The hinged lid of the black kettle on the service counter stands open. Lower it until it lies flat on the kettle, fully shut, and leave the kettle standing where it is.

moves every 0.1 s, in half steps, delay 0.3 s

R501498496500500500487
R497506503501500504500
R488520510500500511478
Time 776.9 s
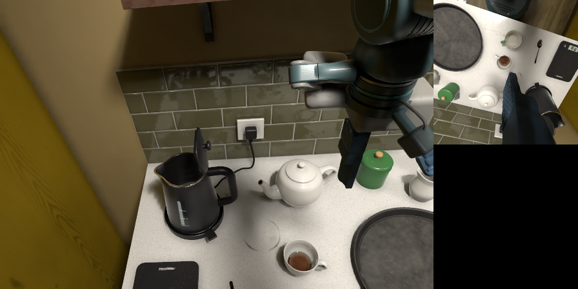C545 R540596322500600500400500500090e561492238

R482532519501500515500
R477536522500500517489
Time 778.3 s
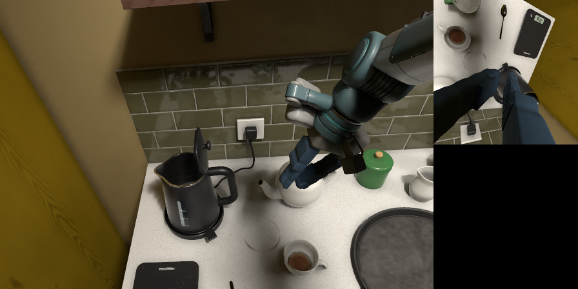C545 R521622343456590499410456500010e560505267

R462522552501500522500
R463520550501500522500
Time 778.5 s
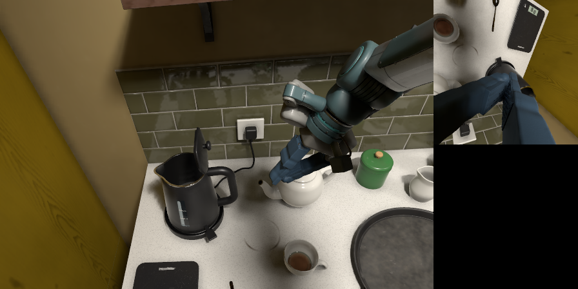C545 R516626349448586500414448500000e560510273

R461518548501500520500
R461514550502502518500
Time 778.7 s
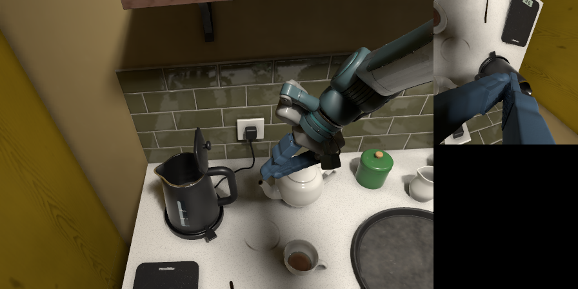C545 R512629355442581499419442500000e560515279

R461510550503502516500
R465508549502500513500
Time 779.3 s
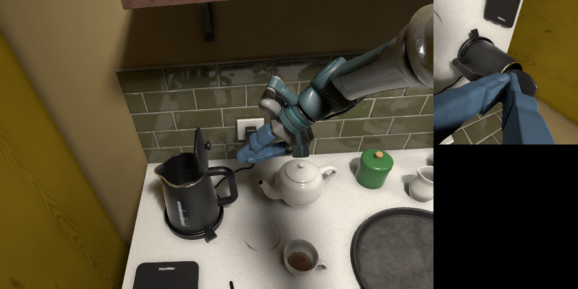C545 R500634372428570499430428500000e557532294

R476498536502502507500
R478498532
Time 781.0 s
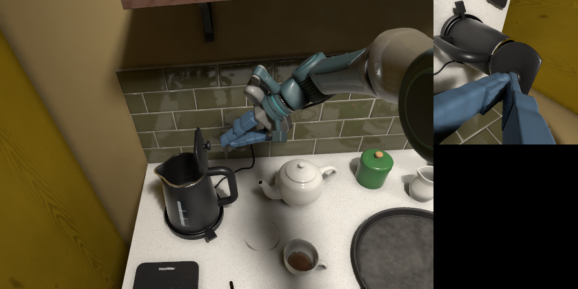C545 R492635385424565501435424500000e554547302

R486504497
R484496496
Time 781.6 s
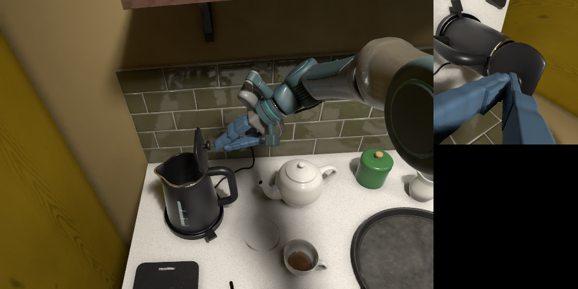C545 R488638385423564499436423500000e552550303

R482494496
R481496495501500496500
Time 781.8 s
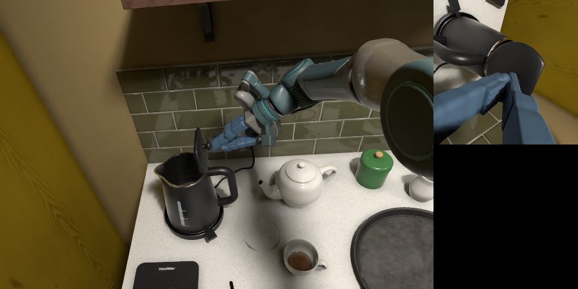C545 R486638385423564500436423500000e551550303

R482496498501500492500
R482496498501500492500
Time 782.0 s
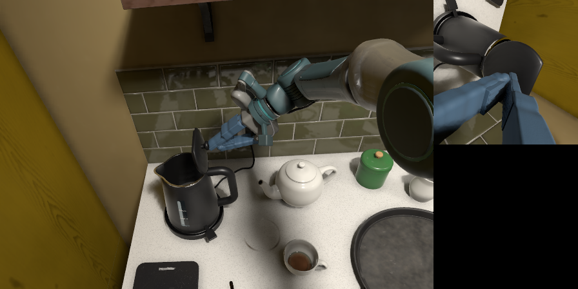C545 R484638385423564500436423500000e550550303

R484498498502502490500
R484500496500502489500
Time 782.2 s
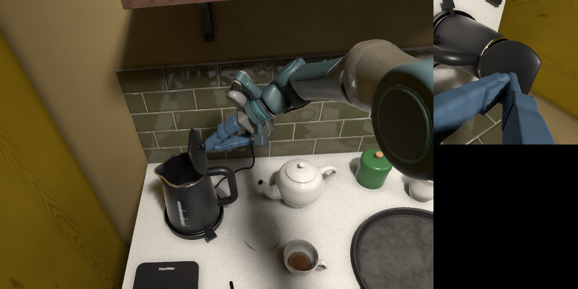C545 R482638385424565500435424500000e549550303

R482498496500500489500
R484502496502500490500
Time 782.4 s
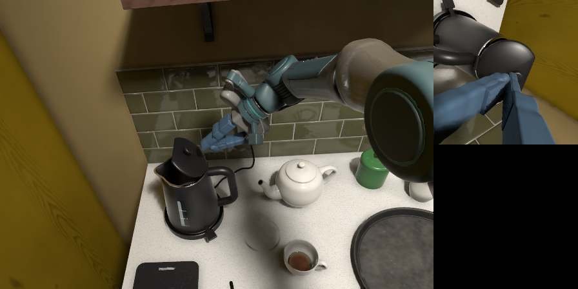C545 R479638385426567500433426499000e547550302

R484504498502500490500
R486504497499500491500
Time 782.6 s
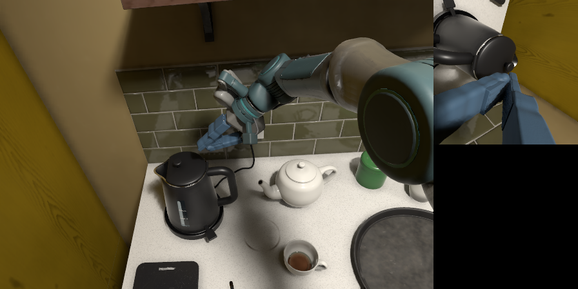C545 R477638385429570500430429500000e545550302

R489502496499500491500
R495500496
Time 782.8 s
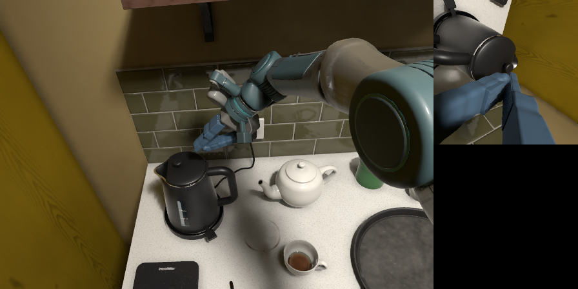C545 R475639385432573500427432500000e543551302

hold
hold
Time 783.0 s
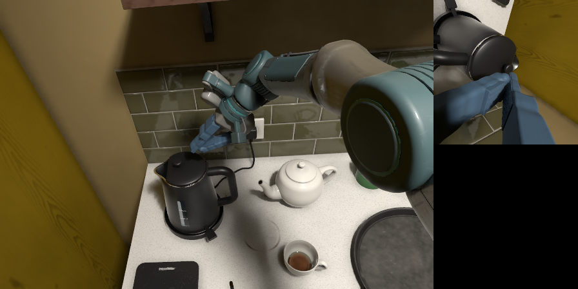C545 R473639385434575500425434500000e541552301

hold
hold
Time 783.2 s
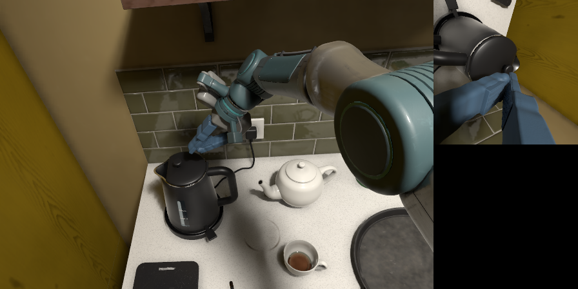C545 R472640385436577500423436500000e540552301

hold
R502496494
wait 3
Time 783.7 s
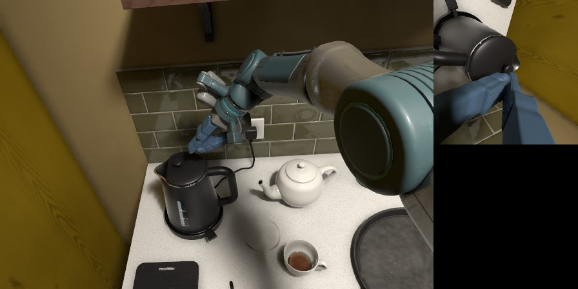C545 R472640385436577500423436500000e540552301

R511496483
R518492468500500500514
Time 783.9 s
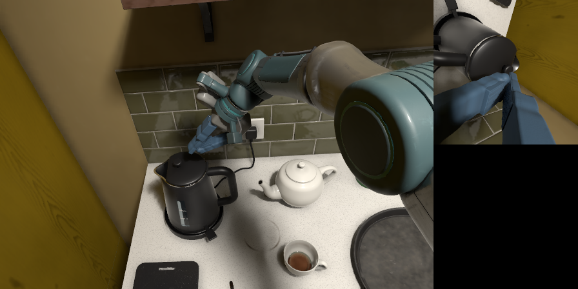C545 R472640385436577500423436500000e540552301

R524486458502500501510
R527486450500500500536
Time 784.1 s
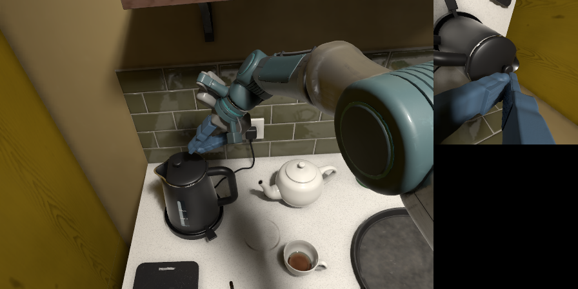C545 R472640385436577500423436500000e540552301

R529484444
R531482443500498500540
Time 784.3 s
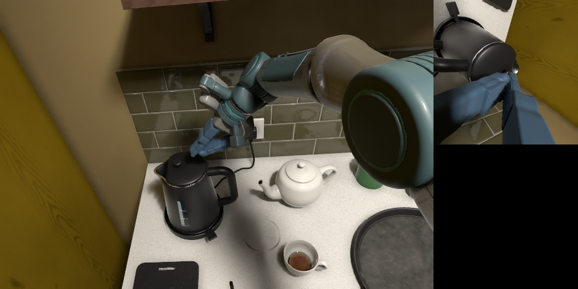C545 R474639381436577500423436500001e541548300

R535480440500498500540
R535480438498500499540
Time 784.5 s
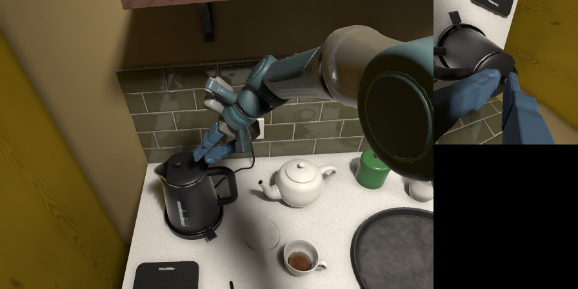C545 R477638376436577500423436500012e542542297

R533476438498500499530
R530474436
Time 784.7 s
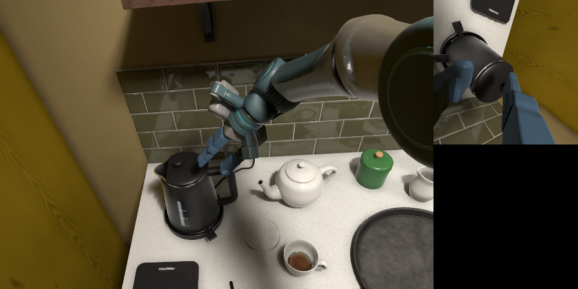C545 R480636370436577500423436499058e544536294

R529474443
R527474448
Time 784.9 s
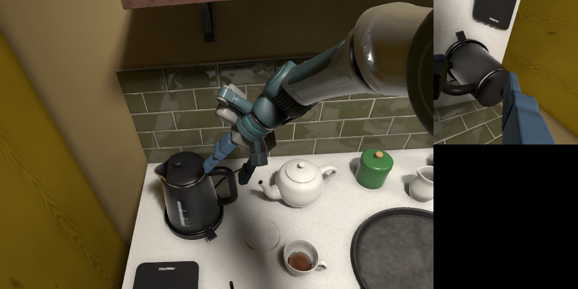C545 R483635365436577501423436500074e546529290

R525476456
R520480463
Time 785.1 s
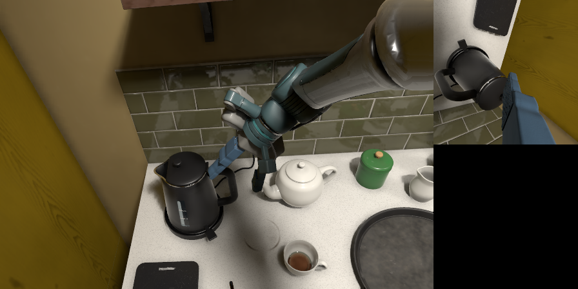C545 R487632357436577500423436500090e548524285

R513488477
hold
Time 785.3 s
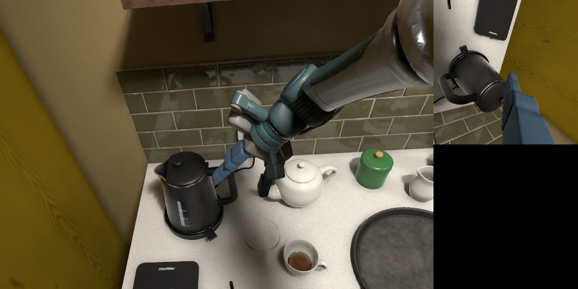C545 R489629352436577500423436500090e549519282

hold
hold
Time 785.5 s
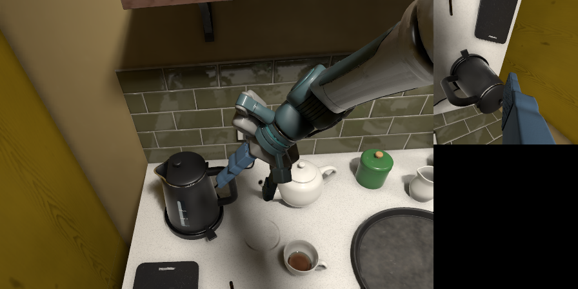C545 R491628349436577500423436500090e551516279

hold
hold
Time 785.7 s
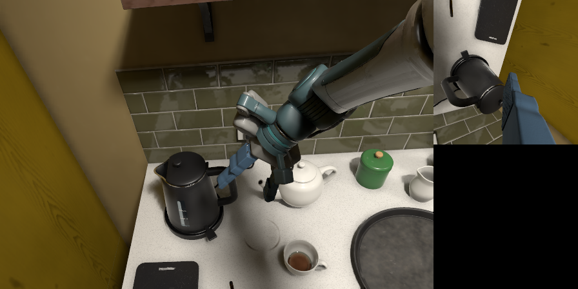C545 R491627348436577500423436500090e551516278

hold
hold
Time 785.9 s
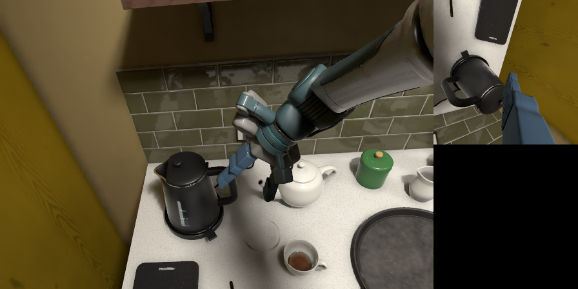C545 R491628349436577500423436500090e551516278

hold
hold
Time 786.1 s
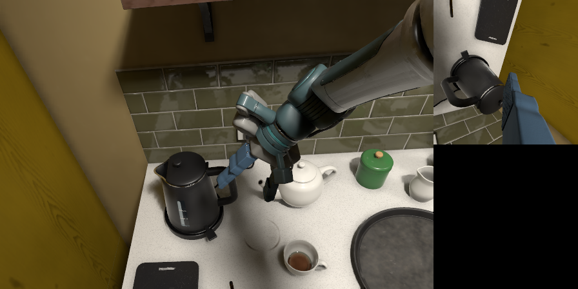C545 R491627348436577500423436500090e551516278

hold
hold
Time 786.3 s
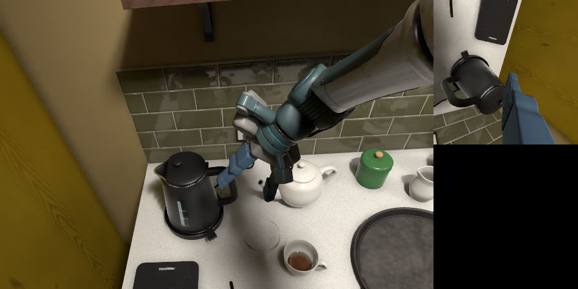C545 R491627348436577500423436500090e551516278

hold
hold
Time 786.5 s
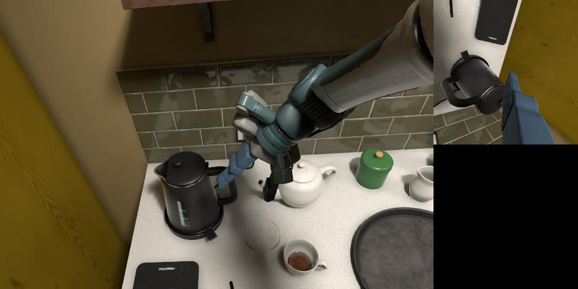C545 R491628348436577500423436500090e551516278

done
